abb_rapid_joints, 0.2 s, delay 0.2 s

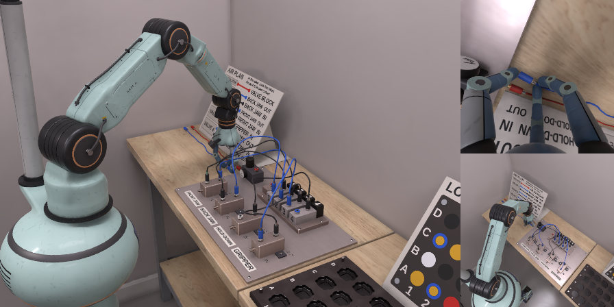R joints -15 49 86 1 40 -66, 551 158 13, 0 3 -100, 17 99 3, 26, tips 0 -43 147, 9 5 147, -9 5 147. Torso joints 318. Camera -279 -1015 755, 53 73 -44, 81 -59 -2
MoveAbsJ [-15.0,49.3,85.8,1.0,40.2,-66.2], vmax, fine, tool0;
g_MoveTo 25.9;
Set_thumb [0.0,-42.7,147.0];
Set_index [8.6,5.2,147.3];
Set_middle [-8.8,4.9,147.4];
Set_torso [318.3];

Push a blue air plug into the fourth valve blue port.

MoveAbsJ [-14.9,49.4,85.8,1.1,40.1,-66.4], vmax, fine, tool0;
g_MoveTo 22.4;
Set_thumb [0.0,-42.6,146.6];
Set_index [7.3,4.5,146.4];
Set_middle [-6.5,3.6,146.4];
